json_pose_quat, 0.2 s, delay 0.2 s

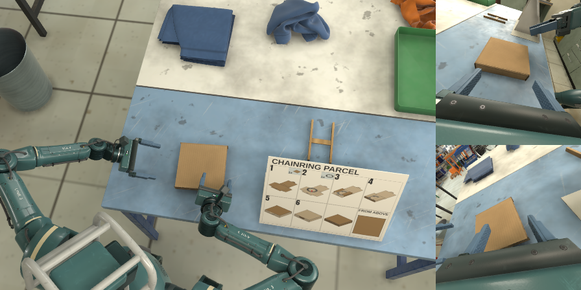R 476 -69 112, 81 26 -53, 17 -96 -22, 80. L 465 169 87, 29 -85 -45, -95 -32 0, 110. Base. Camera 88 -315 1455, 35 20 -92, 39 -92 -5
{"right": {"position": [0.476, -0.069, 0.112], "rotation": [0.136, -0.874, -0.024, -0.466], "gripper": 0.080}, "left": {"position": [0.465, 0.169, 0.087], "rotation": [0.304, 0.691, -0.497, 0.428], "gripper": 0.110}, "base": [0.000, 0.000, 0.000]}

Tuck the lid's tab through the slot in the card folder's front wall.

{"right": {"position": [0.477, -0.069, 0.113], "rotation": [0.136, -0.874, -0.023, -0.465]}, "left": {"position": [0.466, 0.169, 0.087], "rotation": [0.305, 0.691, -0.497, 0.428]}}
